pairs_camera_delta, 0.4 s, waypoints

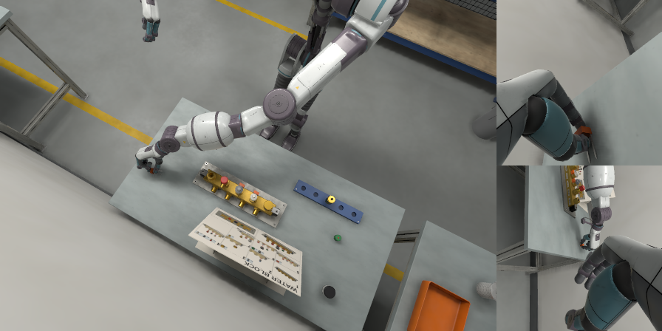R -438 -579 1169, -48 42 77, 35 90 -27, 48, tips 22 24 153, 30 92 155, 6 92 154. L -447 18 1240, -14 70 70, 99 13 6, 2, tips 21 -39 153, 25 -68 156, 8 -54 93. Camera 1219, 2 -30 -95

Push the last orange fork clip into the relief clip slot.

R: position x=+0 y=+0 z=+0 thumb thumb_x=+0 thumb_y=+0 thumb_z=+0 index index_x=+0 index_y=+0 index_z=+0 | L: position x=+0 y=+1 z=+1 rotation rx=+0.0 ry=-0.1 rz=+0.0 grip=-2 thumb thumb_x=+4 thumb_y=-27 thumb_z=-10 index index_x=+5 index_y=+28 index_z=-13 middle middle_x=+1 middle_y=+0 middle_z=-5
